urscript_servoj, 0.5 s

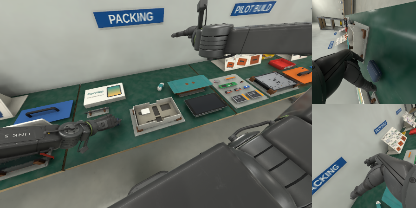R joints -3 114 16 134 -143 67 -5, 518 -337 384, 92 28 -27, 29 -96 -2, 81, tips 13 -10 103, 18 89 104, 3 89 105, -11 90 102, -24 88 86. L joints 107 39 -140 123 -13 -19 50, 470 61 42, 66 -11 -74, 16 99 0, 53, tips 13 5 104, 13 -84 105, 5 -37 62, -8 -34 56, -18 -33 50. Torso joints 680. Base. Camera 122 -33 525, 58 -27 -77, -43 -91 0
servoj([-0.0506, 1.9948, 0.2803, 2.3471, -2.4986, 1.1614, -0.0897]) # right
rq_move(0) # right
set_thumb([0.013, -0.010, 0.103]) # right
set_index([0.018, 0.089, 0.104]) # right
set_middle([0.003, 0.089, 0.105]) # right
set_ring([-0.011, 0.090, 0.102]) # right
set_little([-0.024, 0.088, 0.086]) # right
servoj([1.8674, 0.6843, -2.4375, 2.1392, -0.2187, -0.3259, 0.8811]) # left
rq_move(89) # left
set_thumb([0.013, 0.005, 0.104]) # left
set_index([0.013, -0.084, 0.105]) # left
set_middle([0.005, -0.037, 0.062]) # left
set_ring([-0.008, -0.034, 0.056]) # left
set_little([-0.018, -0.033, 0.050]) # left
set_torso([0.680])
set_base([0.000, 0.000, 0.0000])

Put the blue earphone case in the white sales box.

servoj([-0.0494, 1.9941, 0.2797, 2.3478, -2.4986, 1.1619, -0.0902]) # right
servoj([1.7478, 0.6605, -2.3846, 2.0490, -0.2613, -0.3204, 0.8742]) # left
set_little([-0.017, -0.033, 0.049]) # left
